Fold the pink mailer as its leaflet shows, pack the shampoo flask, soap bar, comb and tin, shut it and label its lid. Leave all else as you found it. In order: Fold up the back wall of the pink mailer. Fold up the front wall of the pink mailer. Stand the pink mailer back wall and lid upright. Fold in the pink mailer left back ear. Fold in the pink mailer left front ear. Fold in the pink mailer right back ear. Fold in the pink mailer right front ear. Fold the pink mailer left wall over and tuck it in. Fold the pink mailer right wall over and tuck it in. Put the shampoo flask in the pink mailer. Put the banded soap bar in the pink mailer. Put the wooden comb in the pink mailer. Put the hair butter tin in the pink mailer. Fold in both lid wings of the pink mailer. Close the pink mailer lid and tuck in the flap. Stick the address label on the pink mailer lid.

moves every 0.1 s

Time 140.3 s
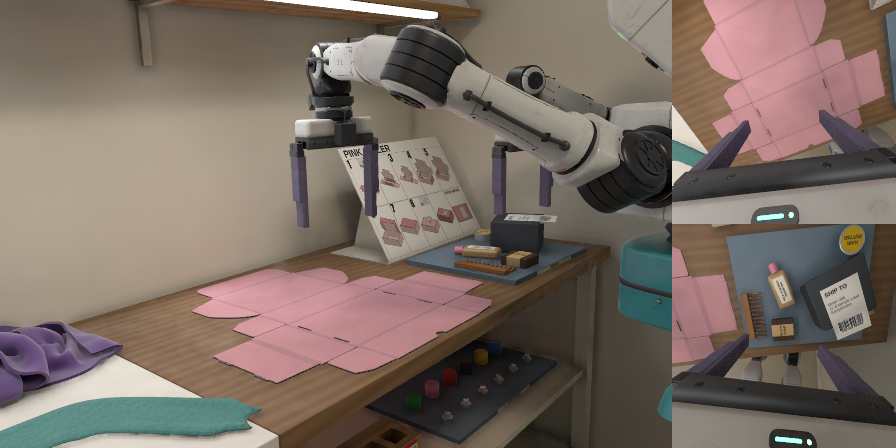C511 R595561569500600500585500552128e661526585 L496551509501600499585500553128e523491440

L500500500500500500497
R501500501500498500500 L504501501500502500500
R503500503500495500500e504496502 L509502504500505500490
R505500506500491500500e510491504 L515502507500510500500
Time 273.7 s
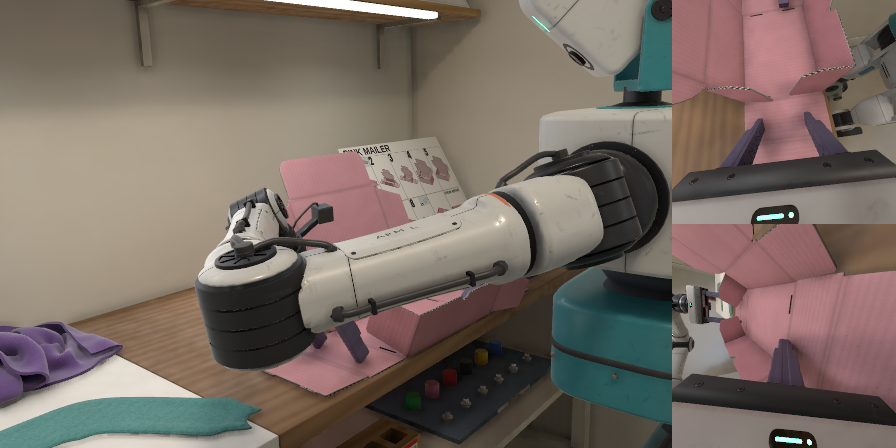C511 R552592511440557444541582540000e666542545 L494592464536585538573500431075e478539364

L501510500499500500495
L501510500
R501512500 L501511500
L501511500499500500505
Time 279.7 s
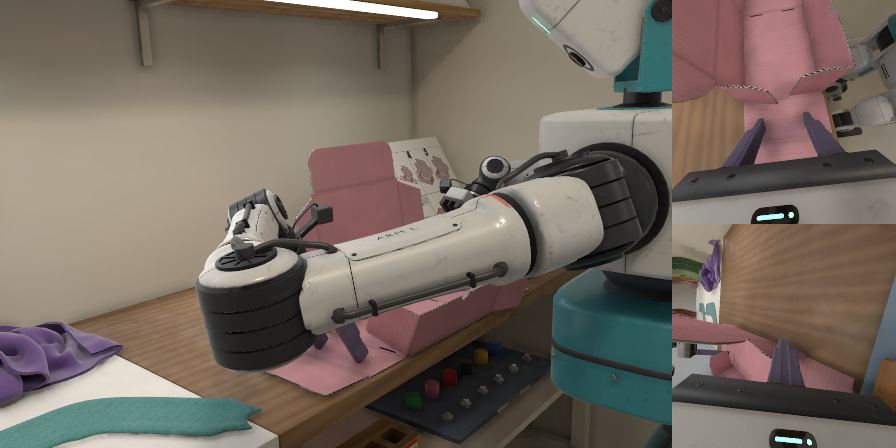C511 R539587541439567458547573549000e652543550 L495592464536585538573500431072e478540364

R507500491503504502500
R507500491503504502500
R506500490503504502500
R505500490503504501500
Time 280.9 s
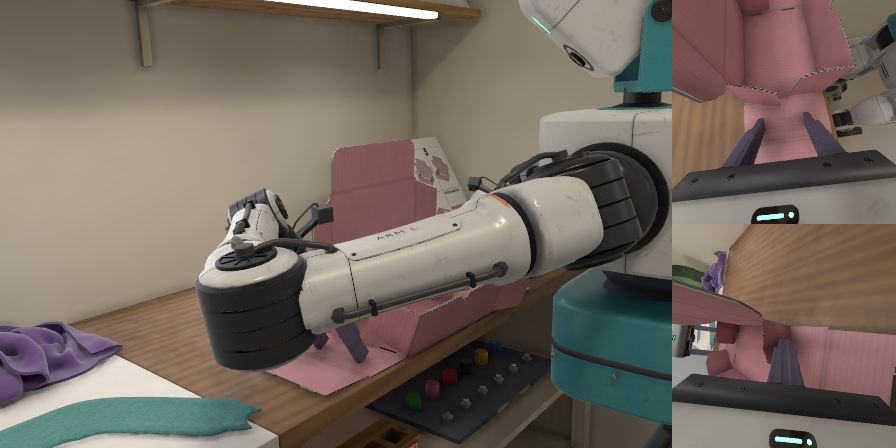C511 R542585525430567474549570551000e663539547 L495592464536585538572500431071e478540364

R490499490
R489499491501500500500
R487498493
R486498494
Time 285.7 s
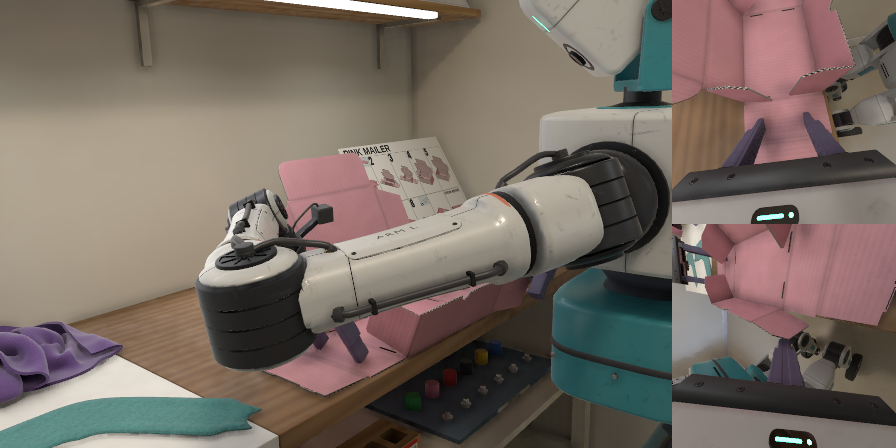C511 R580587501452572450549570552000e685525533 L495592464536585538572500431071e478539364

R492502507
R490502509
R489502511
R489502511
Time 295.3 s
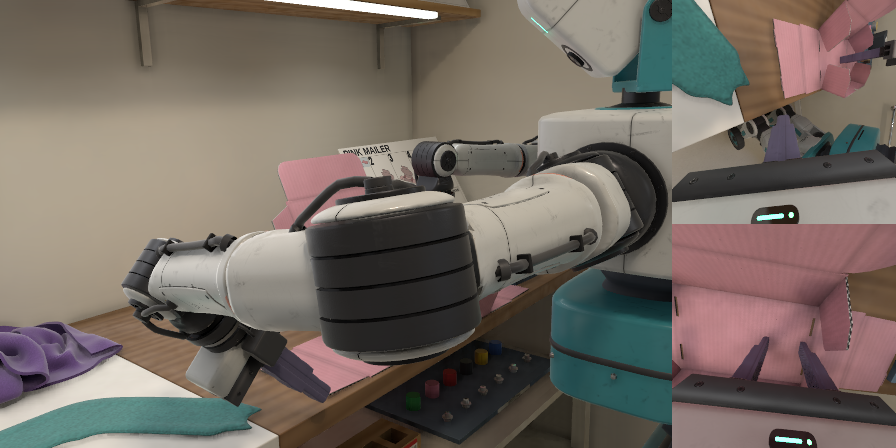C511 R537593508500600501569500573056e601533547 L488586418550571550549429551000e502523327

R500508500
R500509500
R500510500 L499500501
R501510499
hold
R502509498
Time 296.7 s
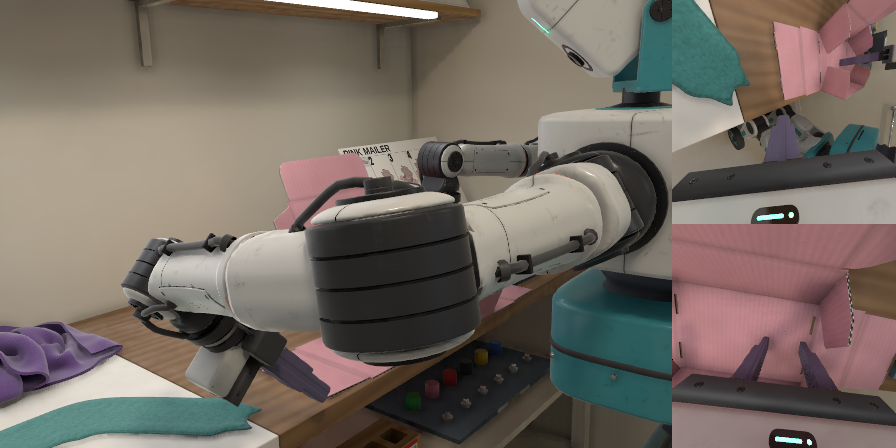C511 R539593506499600502569500573056e602533547 L488586418550571550549429551000e502523328

R509510493
R509510493
R509510492
R509510492
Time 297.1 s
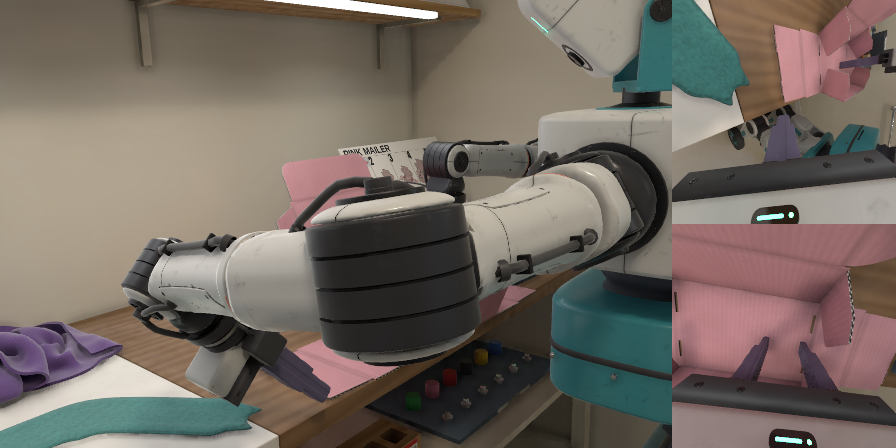C511 R541593504498600502569500573056e602534547 L488586418550571550549429551000e502523328

R508510493
R508510493
R509510493
R508510493
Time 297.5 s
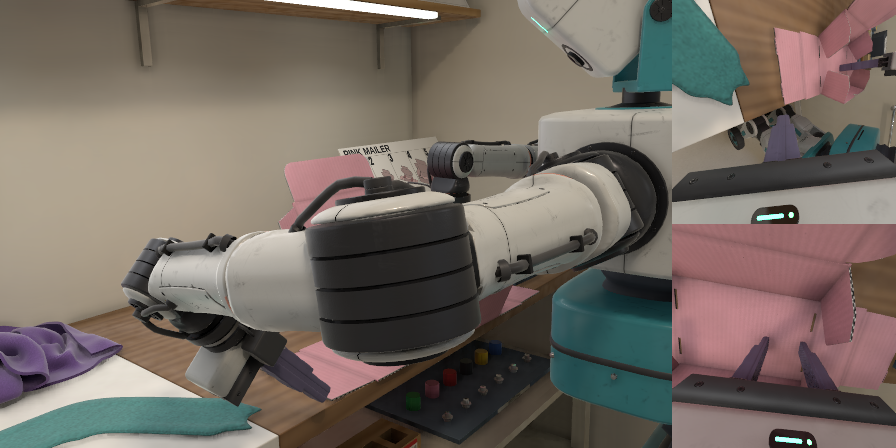C511 R542593503499600502569500573056e603534547 L488586418550571550549429551000e502523328

R508511493
R508511494
R507511494
R507510495
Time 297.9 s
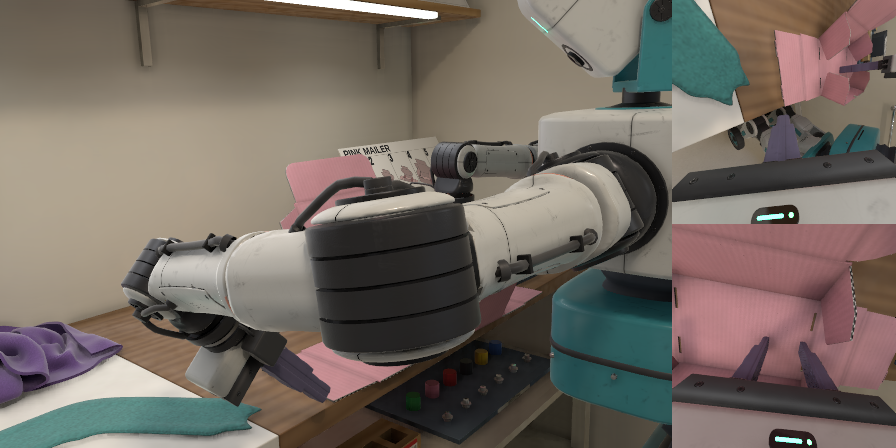C511 R544593502498600502569500573056e603534548 L488586418550571550549429551000e502523328

R507510495
hold
R505510496
hold
hold
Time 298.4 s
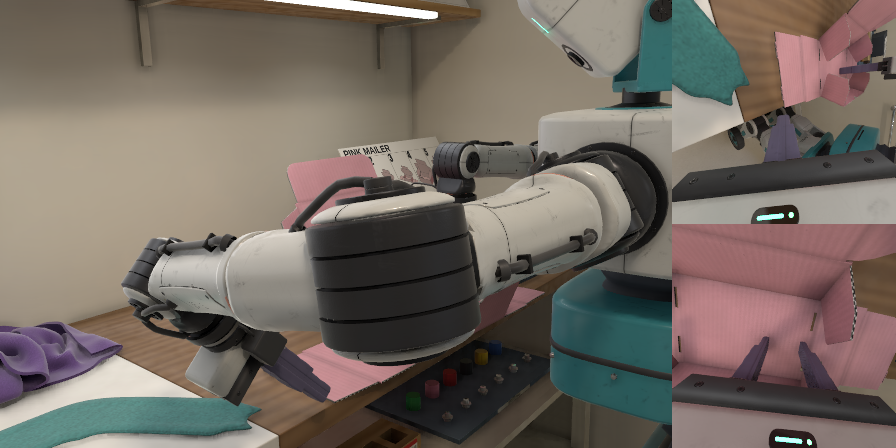C511 R544593501498600502569500573056e603534548 L488585418550571550549429551000e502523328

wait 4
R505509496
hold
R506510496499499499500
R506510495
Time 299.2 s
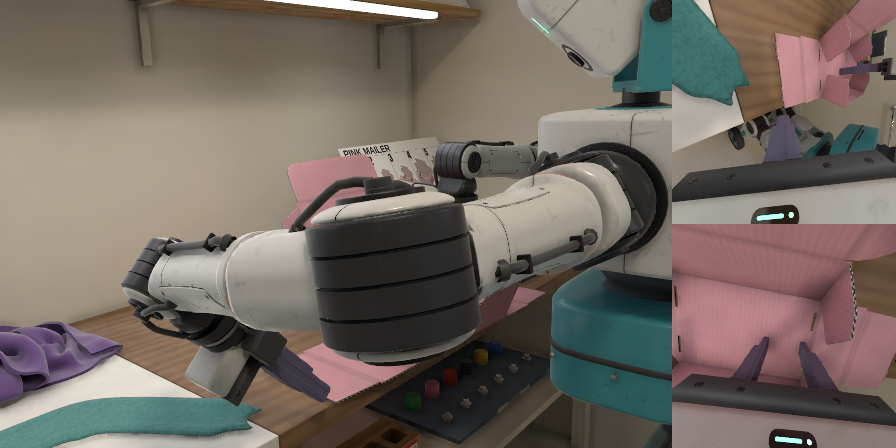C511 R545593501498600502568500573056e603534548 L488585418550571550549429551000e502523328

R506510495499498498500
R506510495
R507509495498498498500
R507509494499497498500
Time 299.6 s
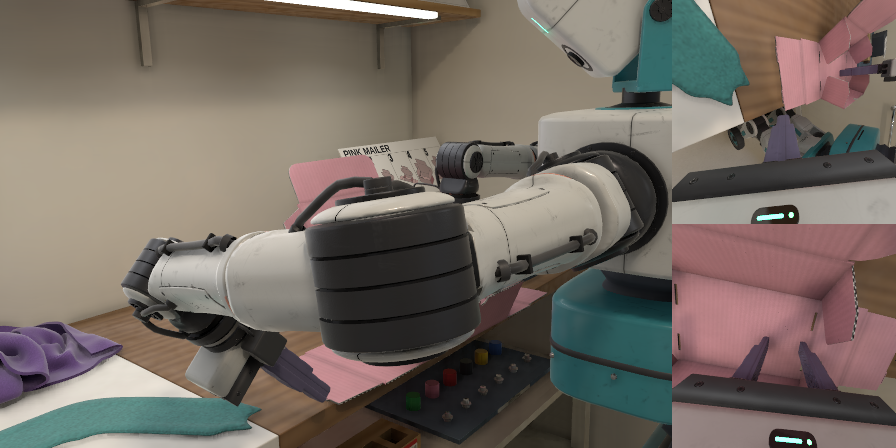C511 R546593500499600502567500574056e603534548 L488586418550571550549429551000e502523328

R506509495
R507509495499498499500
R507509495499498499500
R507509495499498498500
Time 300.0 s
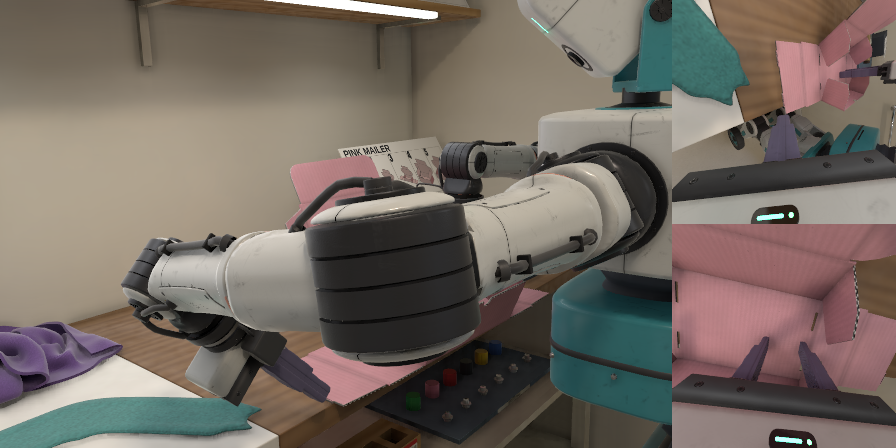C511 R547593499498600502565500576056e603534548 L488585418550571550549429551000e502523327

R506509495498498498500
R506509495499498498500
R506509495499498498500
hold
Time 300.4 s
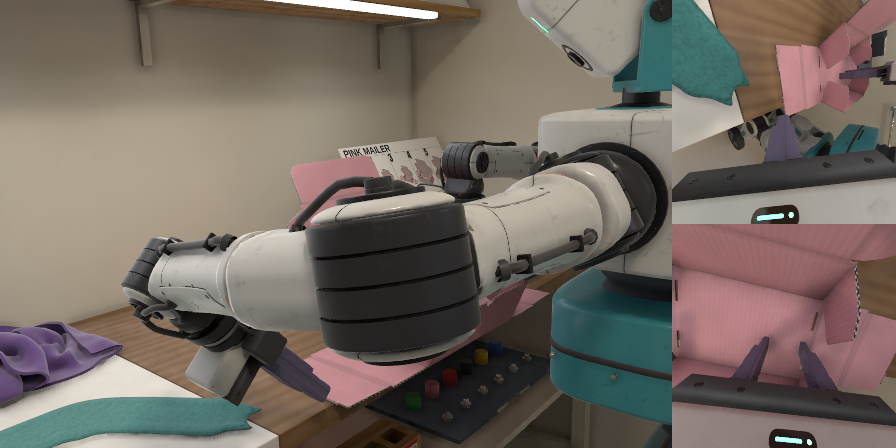C511 R547593498499600501564500577056e603534548 L488585418550571550549429551000e502523328

hold
R505509496499499499500
hold
R504510497
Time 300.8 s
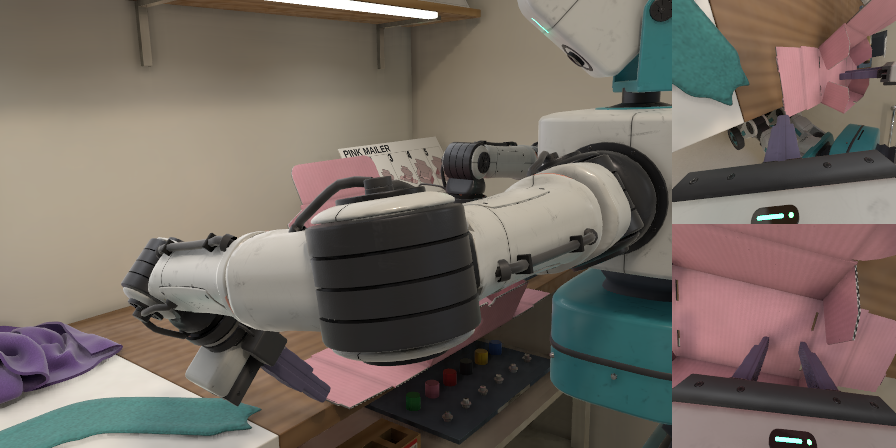C511 R548593498498600502564500577056e603534548 L488585418550571550549429551000e502523328

R504510497499499498500
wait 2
R504510498
R503511499499500499500
R502512499
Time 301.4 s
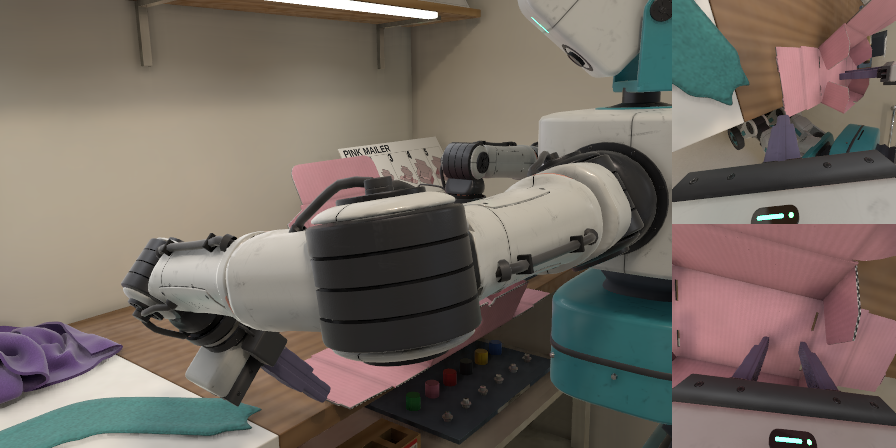C511 R548593498499600501564500577056e603534548 L488585418550571550549429551000e502523328

R501513500499501499500
hold
hold
R501512500
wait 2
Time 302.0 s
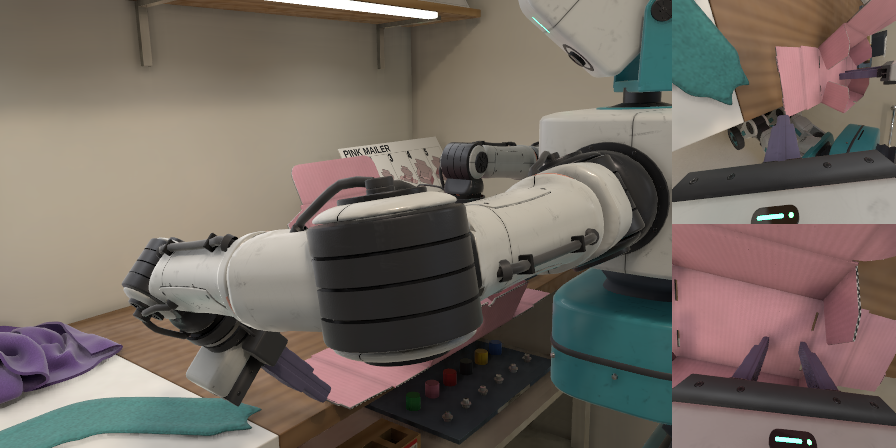C511 R548593498499600501564500577056e603535548 L488585418550571550549429551000e502523328

L501504502
L503509503
L505515504
L506518505
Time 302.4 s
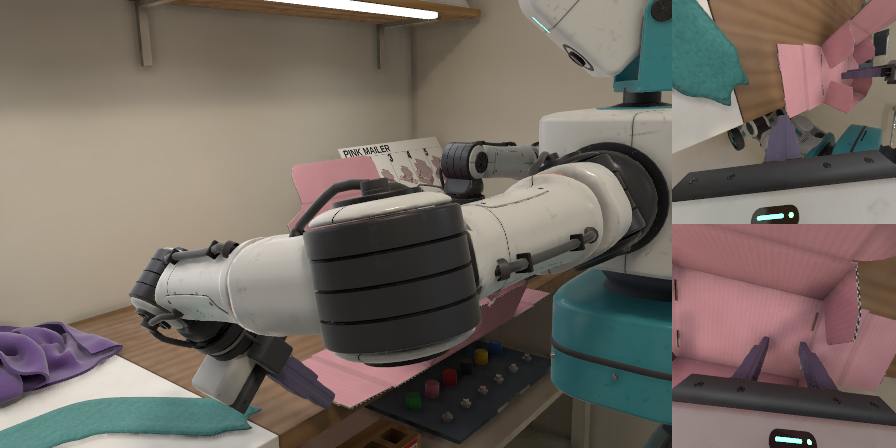C511 R548593498499600501564500577056e603535548 L490589419550571550549429551000e502523328

L507518506
L507516507
L506514507
L505513507
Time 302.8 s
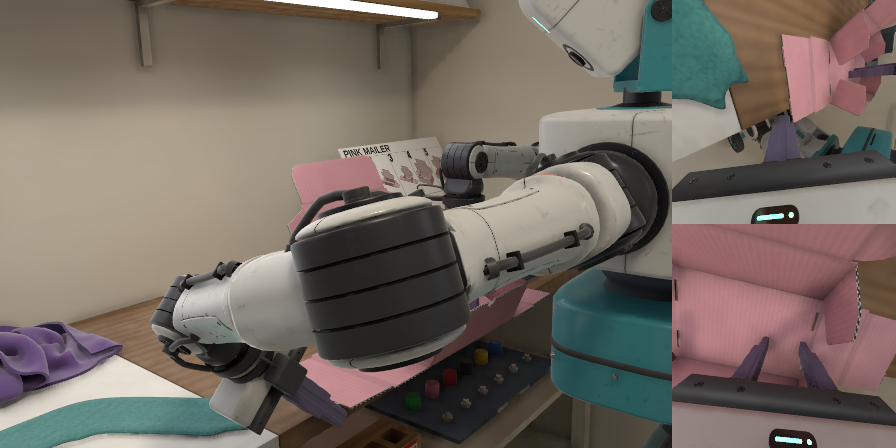C511 R548593498499600501564500577056e603535548 L493596421550570550549429551000e500525329

L506511508
L507508508
L506501507
L505494506
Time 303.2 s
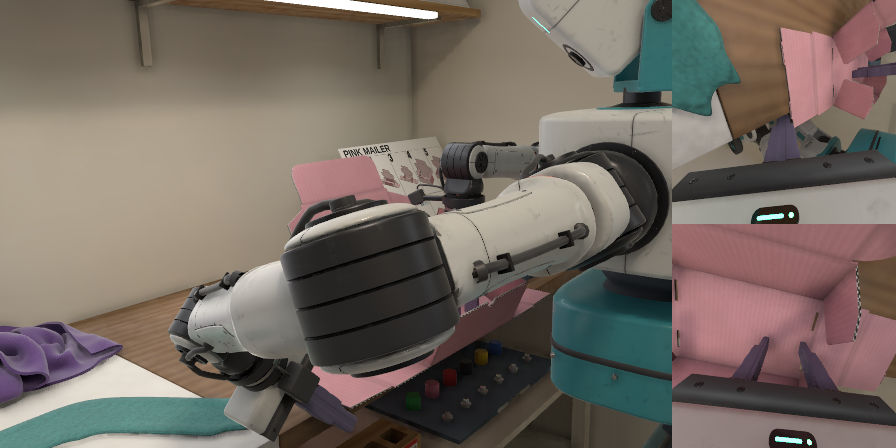C511 R548593498499600501564500577056e603535548 L496599424550571550549429551000e499526330

L503488505
L503485505
L503484505
L502484504
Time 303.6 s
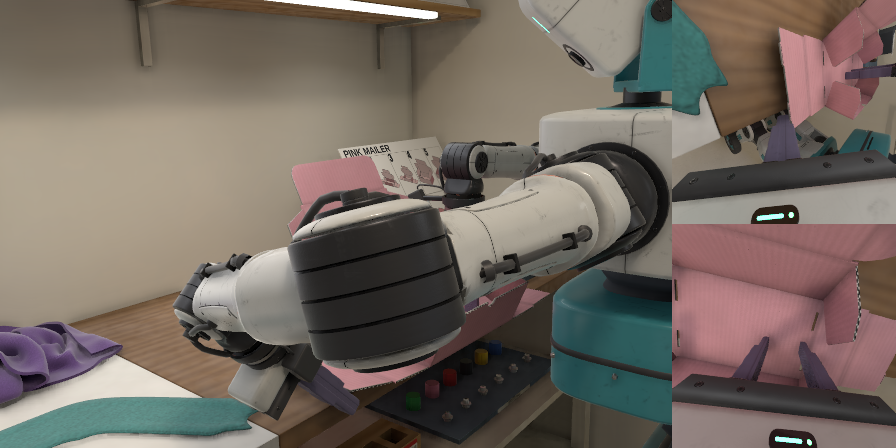C511 R548593498499600501564500577056e603535548 L497593425550571550549429552000e500524329

L503484504
L503484505
L503484505
L503485505
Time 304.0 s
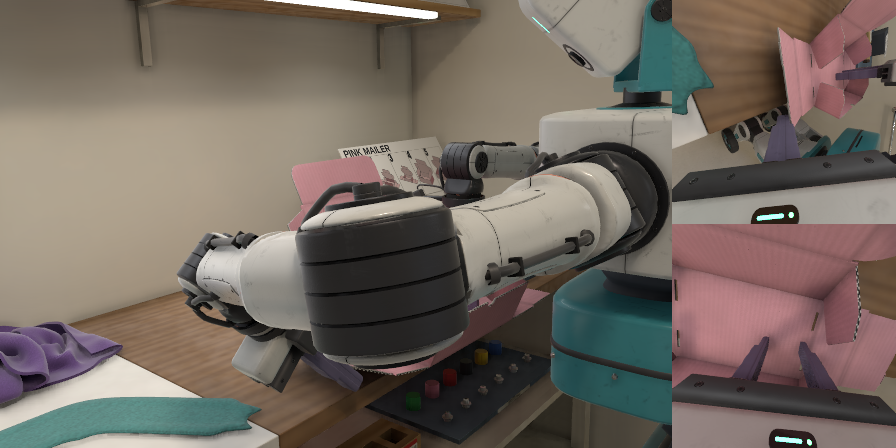C511 R548593498499600501564500577056e603535548 L498587427550571550549429551000e501524329

L504485506500500500500
L504485506
L505486507500500501500
L505487507499500501500
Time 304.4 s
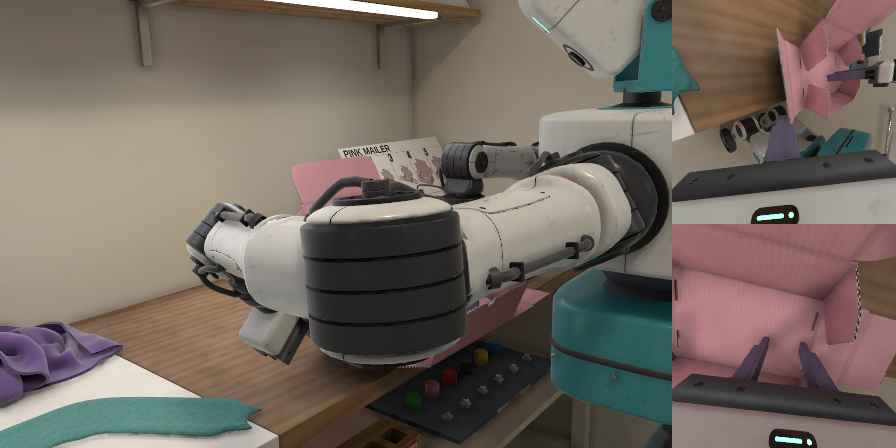C511 R548593498499600501564500577056e603535548 L501579429549571550549430552000e501523329

L506488507
L506488507499500500500
L506488508499500501500
L507489508498500501500
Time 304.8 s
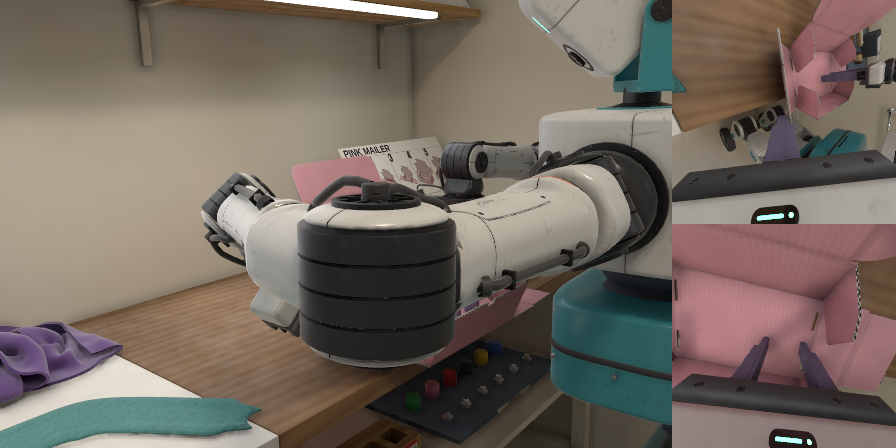C511 R548593498499600501564500577056e603535548 L503574432548573549550432553000e500524330

L507490509498500501500
L508490509498500502500
L507491509497500503500
L507491510497501502500
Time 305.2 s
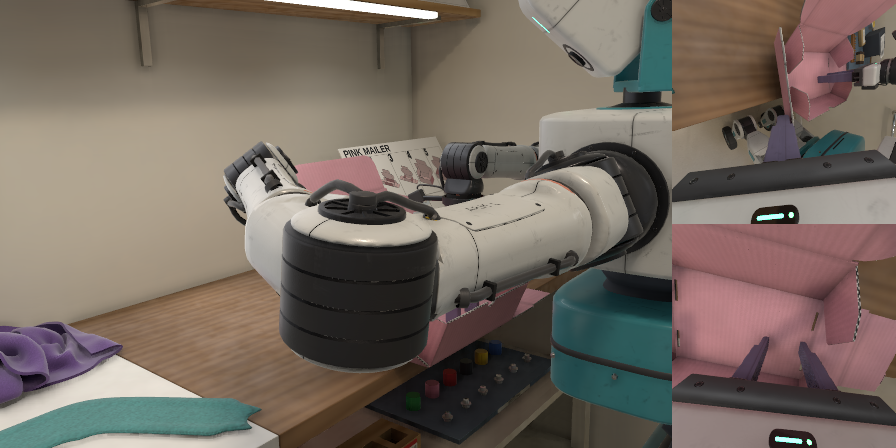C511 R548593498499600501564500577056e603535548 L507569435545577546553436556000e497526332

L508492510497500502500
L508492510497500503500
L509493511497500503500
L509494511497500503500e487501515
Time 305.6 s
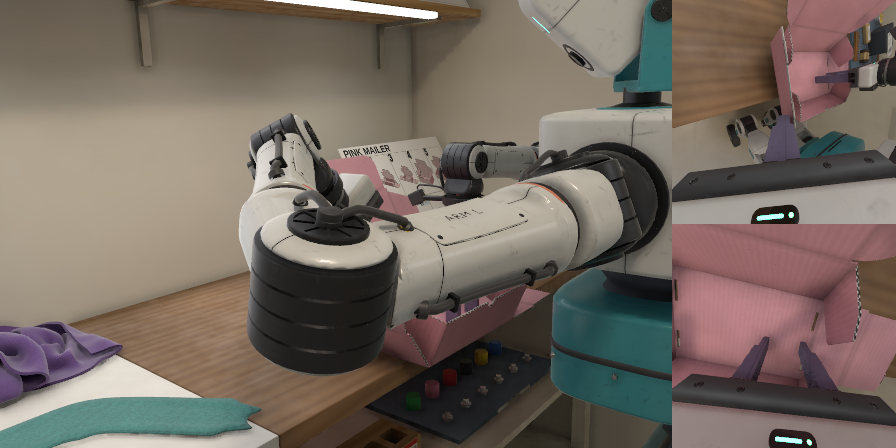C511 R548593498499600501564500577056e603535548 L510566439542580542555440558000e491528338

L509495511497500503500
L509495511497500502500
R501513500 L507496508497500502500
L504497506
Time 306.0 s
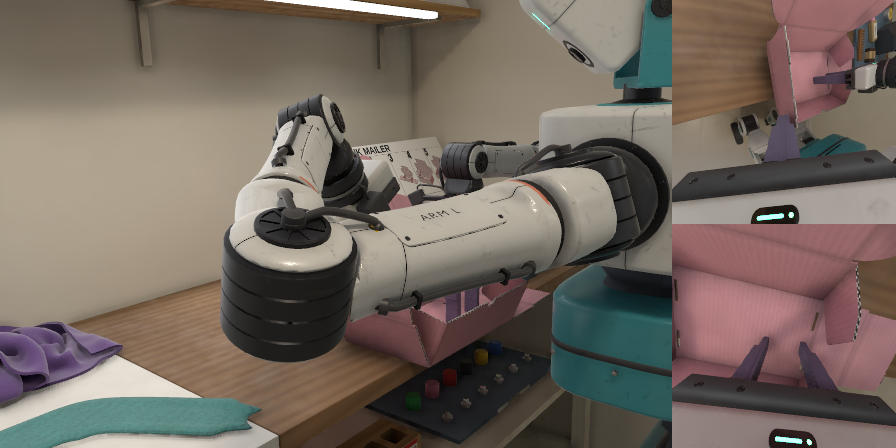C511 R548593498499600501564500577056e603534548 L515563443538584538558446561000e486529346

L502498504
L500499502500500500500e499497501
hold
hold
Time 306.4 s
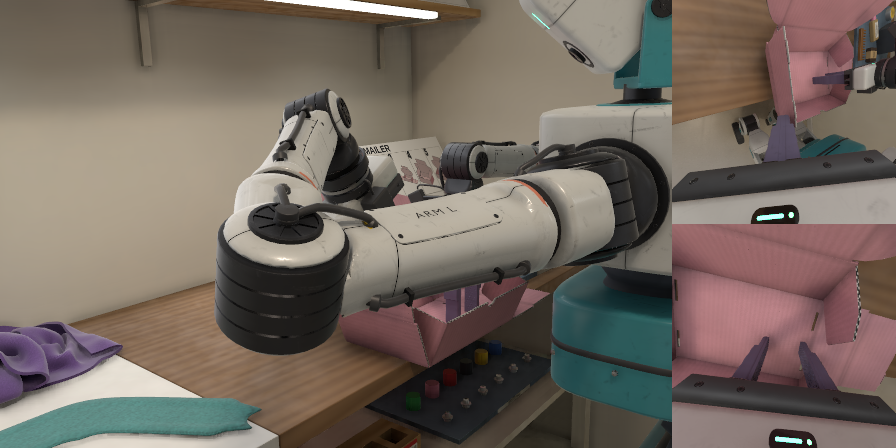C511 R548593498499600501564500577056e603534548 L515562444537585537558447562000e485528347

hold
L499499504499500501500
L499498507498500502500
L499497510497500502500
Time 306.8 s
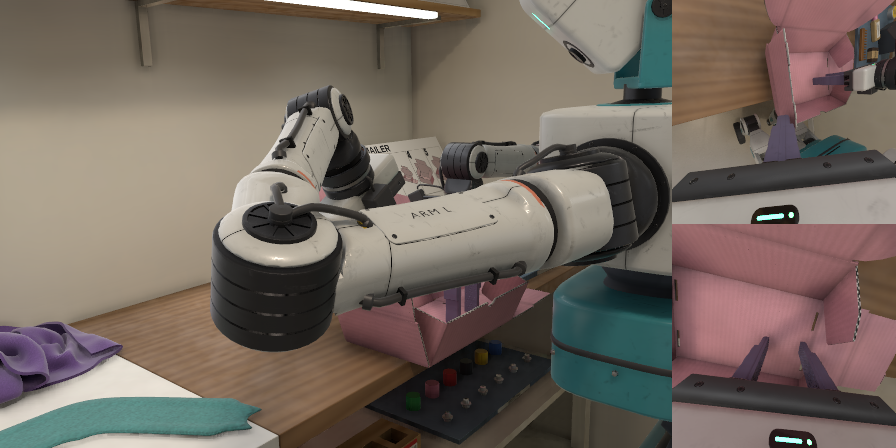C511 R548593498499600501564500577056e603534548 L515562445536586536559449562000e483529350

L499496511496500503500
L498495512496500504500
L498495513496500504500
L498496513496500504500
